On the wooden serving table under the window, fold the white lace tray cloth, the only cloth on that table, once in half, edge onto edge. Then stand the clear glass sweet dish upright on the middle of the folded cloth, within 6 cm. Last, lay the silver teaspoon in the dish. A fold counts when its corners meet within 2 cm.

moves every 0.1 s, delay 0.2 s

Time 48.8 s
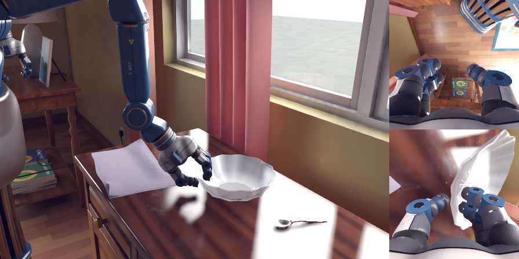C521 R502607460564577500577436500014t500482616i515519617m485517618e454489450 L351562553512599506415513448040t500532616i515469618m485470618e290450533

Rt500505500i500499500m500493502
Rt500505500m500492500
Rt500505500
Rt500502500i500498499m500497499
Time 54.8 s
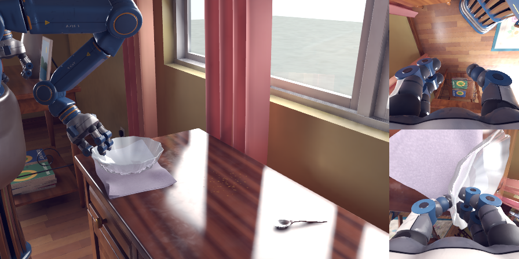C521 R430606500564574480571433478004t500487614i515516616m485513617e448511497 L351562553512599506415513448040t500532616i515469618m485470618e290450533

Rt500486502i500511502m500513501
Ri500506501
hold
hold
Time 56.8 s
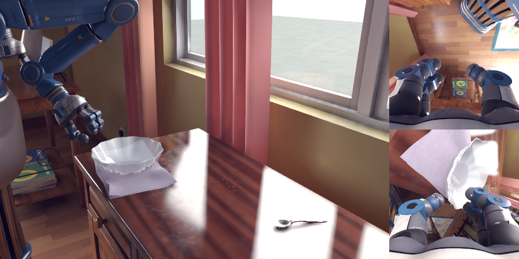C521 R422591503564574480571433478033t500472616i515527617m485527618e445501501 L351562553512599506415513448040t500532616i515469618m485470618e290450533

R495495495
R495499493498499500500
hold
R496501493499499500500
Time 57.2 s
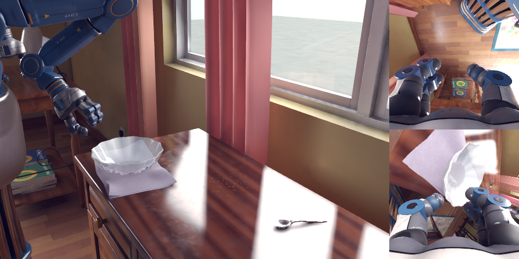C521 R422588504564574479570432477033t500472616i515527617m485527618e445498501 L351562553512599506415513448040t500532616i515469618m485470618e290450533

hold
hold
Rt500497501i500503501m500502500
Rt500487505i500513504m500513503
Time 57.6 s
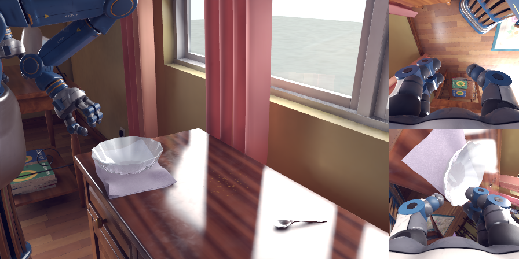C521 R422588504564574478570432477033t500472616i515527617m485527618e445499501 L351562553512599506415513448040t500532616i515469618m485470618e290450533

Rt500472505i500525504m500528504
Rt500464500i500536500m500537500
Rt500468496i500534497m500531497
Rm500520496
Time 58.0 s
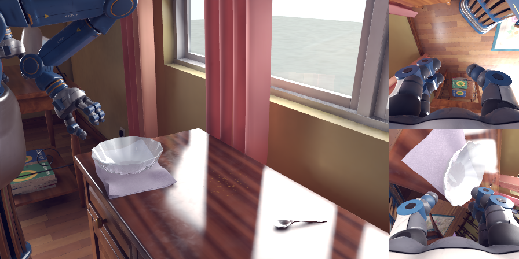C521 R422588504564574478570432477076t500450621i515547622m485549622e445499501 L351562553512599506415513448040t500532616i515469618m485470618e290450533

Rt500489496m500512496
hold
hold
R508497492503502504500t500503500i500495500m500496500
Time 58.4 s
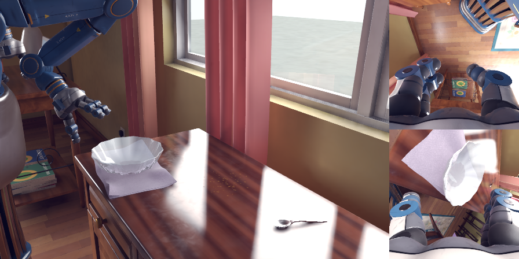C521 R422588504564574478570432477115t500429616i515570618m485569618e445499501 L351562553512599506415513448040t500532616i515469618m485470618e290450533

R522493490507507508500t500511500i500489500m500489500
R537488483511511513500t500512500i500489499m500488500
R547484477516514516500t500510499i500491498m500490499e499438421
R551483471519514513500t500510499i500491499m500490499e487445427
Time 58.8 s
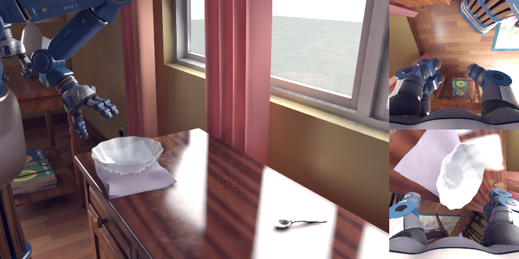C521 R433585503554582479572443461101t500437617i515561619m485561618e449483482 L351562554512599506415513448040t500532616i515469618m485470618e290450533

R555486471518515509500t500511500i500489500m500489500e481462450
R562491472516517504500t500509500i500493500m500494500e487482471
R563495470513518500500t500504500e497498484
R559499465511518497500m500499500e506509491
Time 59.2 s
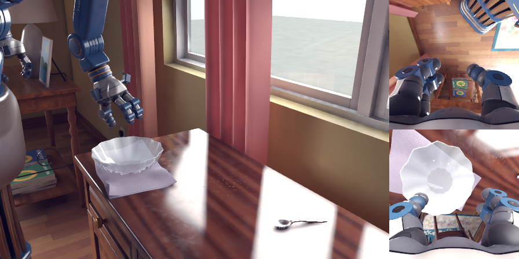C521 R456579491537593491567467433080t500448616i515551618m485550618e438459451 L351562553512599506415513448040t500532616i515469618m485470618e290450533

R555501462509518495500t500501500e512516494
R553502461508518494500t500508500i500494500m500494500e515520495
R552503463508517493500t500502500i500498500m500498500e517523496
R552504463507516493500t500503500i500497500m500497500e519525497
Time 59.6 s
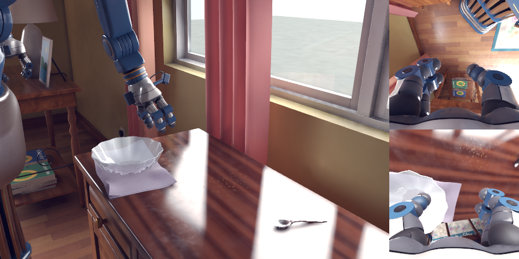C521 R480578477539592493544474414075t500451616i515549617m485549618e436459442 L351562553512599506415513448040t500532616i515469618m485470618e290450533

R552505462507516492500t500508499i500492500m500493500e521528498
R551508462507515492500t500501500i500498500m500498500e522532498
R550512464507514491500t500505499i500495499m500495499e523536497
R548516464507513490500t500496499i500502499m500502499e523540497
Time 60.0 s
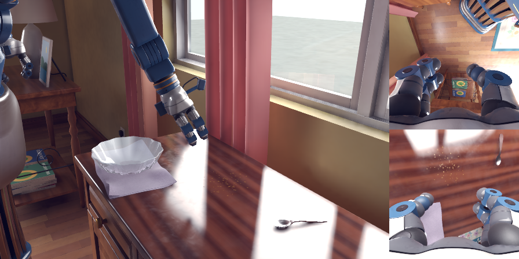C521 R503580461546589492520481404064t500457616i515543617m485544618e440467434 L351562553512599506415513448040t500532616i515469618m485470618e290450533

R548518464506512489500e523544497
R548520465506511488500t500496500e522548499
R547521466506511488500e521551501
R547524467506511488500
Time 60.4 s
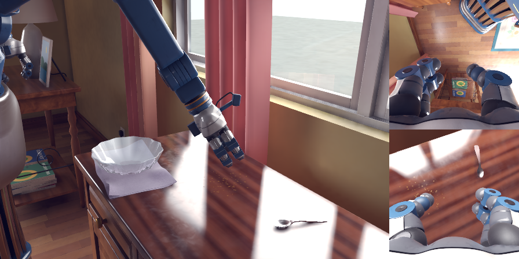C521 R525587445557582491500489401068t500454615i515544617m485545617e445483425 L351562553512599506415513448040t500532616i515469618m485470618e290450533

R545525469505510489500
R537527476504508491500
R528527484503505493500
R517525492502503496500
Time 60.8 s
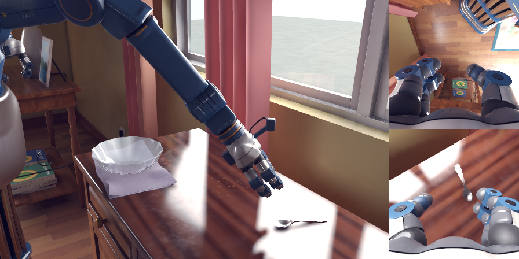C521 R544597432567574487484498401070t500453615i515545617m485546617e449505422 L351562553512599506415513448040t500532616i515469618m485470618e290450533

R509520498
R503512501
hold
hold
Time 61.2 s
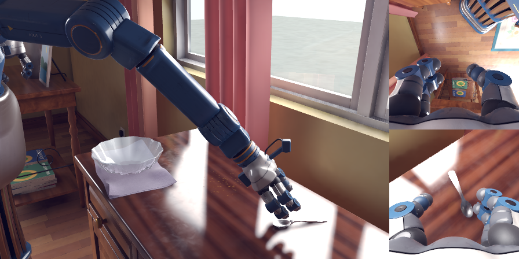C521 R550605429568572487481500402070t500453615i515545617m485546617e451516426 L351562553512599506415513448040t500532616i515469618m485470618e290450533

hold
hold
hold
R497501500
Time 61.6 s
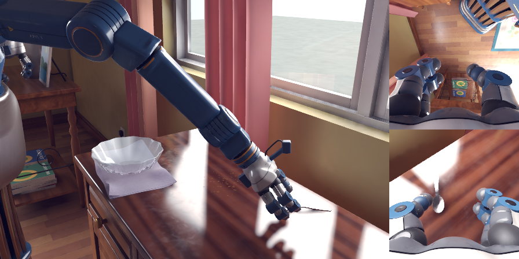C521 R550605430569572487481500402070t500453615i515545617m485546617e451516426 L351562553512599506415513448040t500532616i515469618m485470618e290450533

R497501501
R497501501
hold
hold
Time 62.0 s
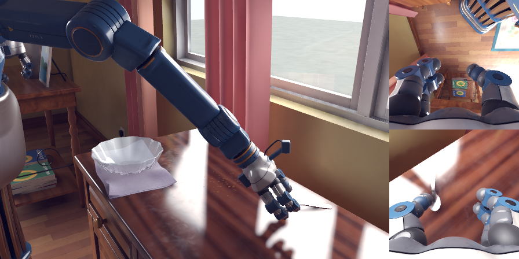C521 R550605430569572487481500402070t500453615i515545617m485546617e451516426 L351562553512599506415513448040t500532616i515469618m485470618e290450533

R500501506500499500500
R502501515500498499500
R505501525500497499500
R506501530501496500500e510508532
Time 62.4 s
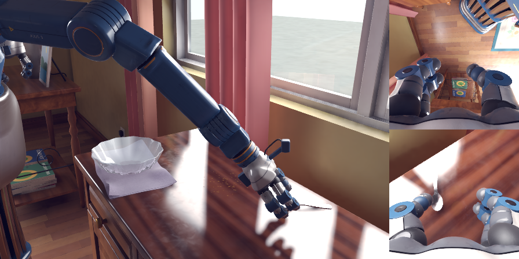C521 R551605434569571488483500402070t500453615i515545617m485546617e452516427 L351562553512599506415513448040t500532616i515469618m485470618e290450533

R506501533501496499500e511509536
R505502531500496499500e511510539
R504504525e509514536
R501509515500498500500
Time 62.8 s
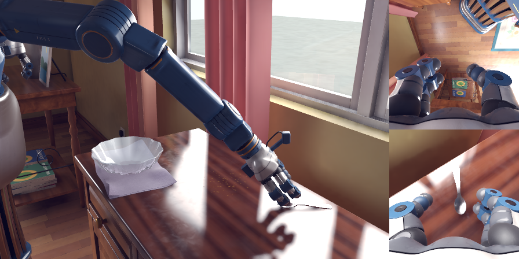C521 R554605448570571492489500401070t500453615i515545617m485546617e454518435 L351562553512599506415513448040t500532616i515469618m485470618e290450533

R498511507
R497511501
R497508499
R496506500
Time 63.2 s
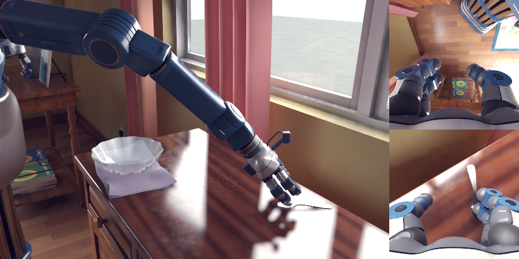C521 R556609452570571493490500400070t500453615i515545617m485546617e455523438 L351562553512599506415513448040t500532616i515469618m485470618e290450533

R493503500
R488503499
R483502499
R478502500
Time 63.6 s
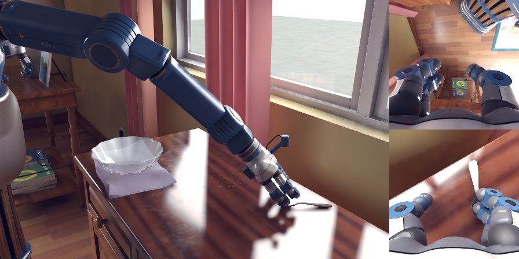C521 R554611453570571493491500400070t500453615i515545617m486545616e455523437 L351562553512599506415513448040t500532616i515469618m485470618e290450533

R472502502m498500500
R468502503500500499500m497500500
R466502504
R466502504
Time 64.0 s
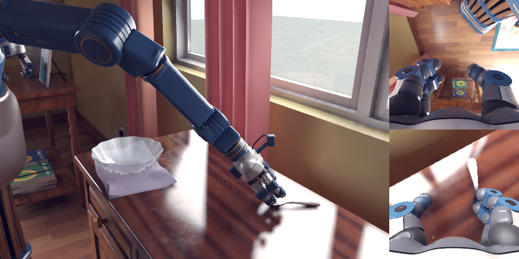C521 R544611454570571493491500400070t500453615i515545617m486545617e452518428 L351562553511599506415513448040t500532616i515469618m485470618e290450533

R466502503
R467502503
R471502502
R476502501m498500501
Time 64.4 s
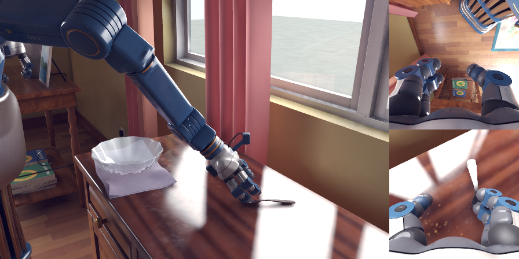C521 R530610457571570493491500400070t500453615i515545617m485545617e449513421 L351562553511599506415513448040t500532616i515469618m485470618e290450533

R482502500
R488502500
R493499499
R497495498
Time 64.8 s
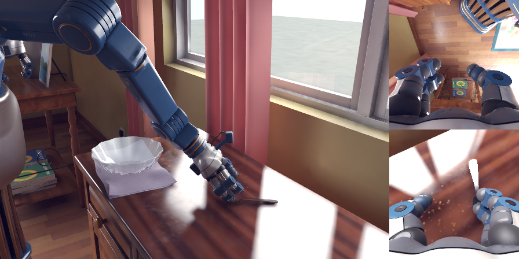C521 R522610458571570493491500400070t500453615i515545617m485546617e448512419 L351562553512599506415513448040t500532616i515469618m485470618e290450533

R500489498m499500500
R500487498m501500499
R499492498
hold
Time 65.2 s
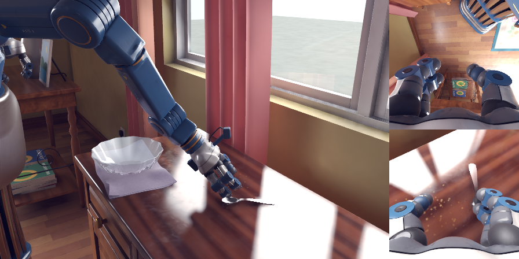C521 R521606458571571493491500400070t500453615i515545617m483546617e448507418 L351562553512599506415513448040t500532616i515469618m485470618e290450533

Rm501500500
hold
hold
hold
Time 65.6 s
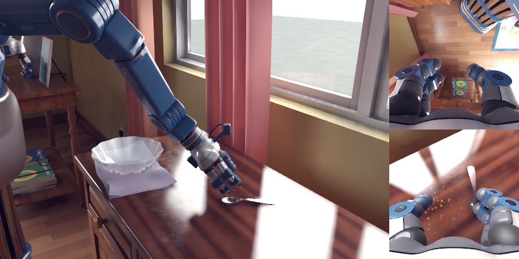C521 R521605458570571493490500400070t500453615i515545617m484546617e448506418 L351562553512599506415513448040t500532616i515469618m485470618e290450533

R500501497
hold
hold
hold
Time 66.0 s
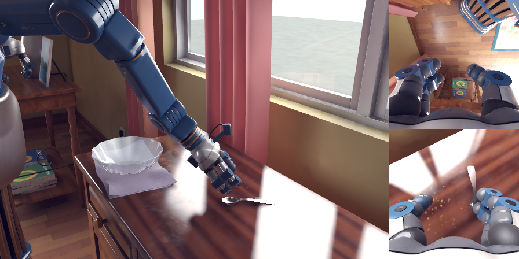C521 R521605458570571493491500400070t500453615i515545617m485546617e447506418 L351562553512599506415513448040t500532616i515469618m485470618e290450533

R500499495500499505500t500505496i500495496m500494496
R500497491500499510500t500511493i500489493m500489493e512489527
R499496489501499513500t500511493i500488493m500488493e514482535
R497498488501499516500t500511495i500489495m500489495e517476548
